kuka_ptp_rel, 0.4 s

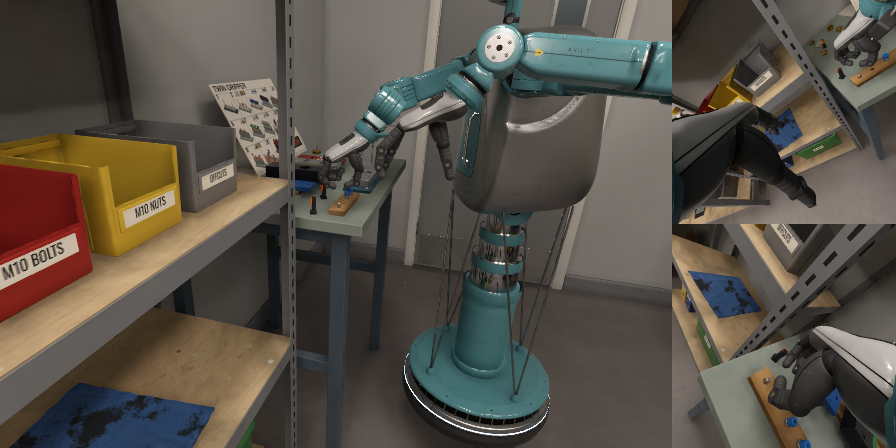R joints 78 -21 -87 67 33 -82 76, 465 209 908, 0 0 -100, 97 23 0, 8, tips 18 31 106, 18 63 108, 6 44 74. L joints 98 121 -84 137 83 -59 19, 319 449 1023, 0 0 -100, -100 0 0, 96, tips 15 12 123, 21 -106 124, 4 -106 125. Torso joints 294. Base. Camera 403 1172 1210, 7 -92 -37, -100 -8 3

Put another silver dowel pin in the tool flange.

R: PTP_REL {A1 -2.72, A2 -0.67, A3 -1.70, A4 -3.03, A5 -2.11, A6 2.23, A7 1.14}
R: GRIP(7.4)
